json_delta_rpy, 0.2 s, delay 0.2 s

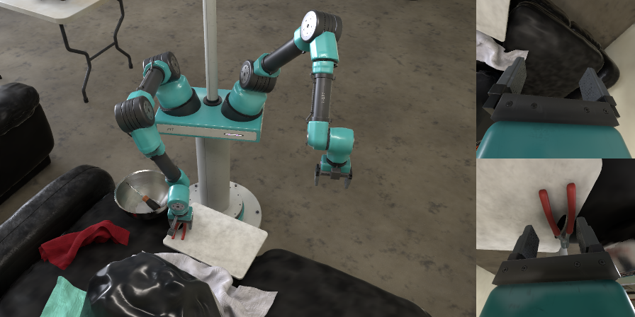R 504 -53 567, -12 -4 -99, 4 -100 3, 66. L 527 517 928, 0 0 -100, 0 100 0, 94. Camera 1647 305 2057, -72 -8 -69, -12 99 1

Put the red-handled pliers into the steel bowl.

{"right": {"position": {"x": 1.8, "y": -1.6, "z": -3.5}}, "left": {"position": {"x": -0.1, "y": 0.1, "z": 0.0}}}
